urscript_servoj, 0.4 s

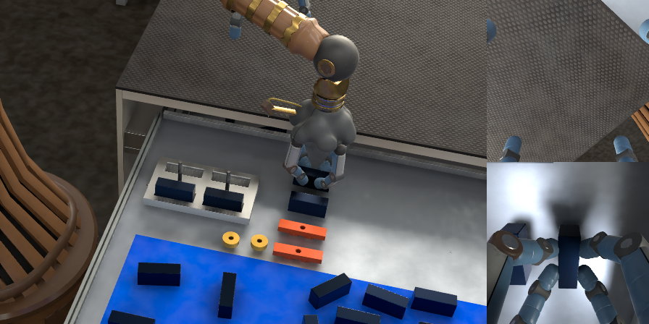R joints -32 80 100 43 90 76 114, 883 -86 41, 0 0 -100, 60 80 0, 30, tips 0 -24 178, 25 3 177, 1 26 177, -24 -2 177. L joints 33 113 -104 102 -70 72 -26, 671 94 276, 0 0 -100, 0 -100 0, 195, tips 0 110 179, 110 0 179, 0 -110 179, -110 0 179. Torso joints 432. Camera 1051 -1281 1147, -19 71 -68, 94 33 8
servoj([-0.5566, 1.4016, 1.7448, 0.7562, 1.5639, 1.3234, 1.9981]) # right
rq_move(215) # right
set_thumb([0.000, -0.024, 0.178]) # right
set_index([0.025, 0.003, 0.177]) # right
set_middle([0.001, 0.026, 0.177]) # right
set_ring([-0.024, -0.002, 0.177]) # right
servoj([0.5702, 1.9700, -1.8173, 1.7881, -1.2199, 1.2621, -0.4574]) # left
rq_move(0) # left
set_thumb([0.000, 0.110, 0.179]) # left
set_index([0.110, 0.000, 0.179]) # left
set_middle([0.000, -0.110, 0.179]) # left
set_ring([-0.110, 0.000, 0.179]) # left
set_torso([0.432])

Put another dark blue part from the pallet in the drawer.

servoj([-0.5513, 1.3964, 1.7456, 0.7457, 1.5645, 1.3191, 2.0028]) # right
rq_move(234) # right
set_thumb([0.000, -0.007, 0.168]) # right
set_index([0.008, -0.011, 0.168]) # right
set_middle([-0.010, 0.007, 0.167]) # right
set_ring([-0.011, 0.009, 0.170]) # right
